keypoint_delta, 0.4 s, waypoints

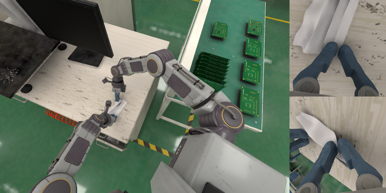R -167 655 240, -16 79 -59, 6 60 80, 2. L -181 663 130, 19 93 33, 87 0 -50, 2. Base. Camera 682, 0 93 36, 100 0 0

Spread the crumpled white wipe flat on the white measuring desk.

R500500500500497496500503504 L500502500504500498496500502 B500500500
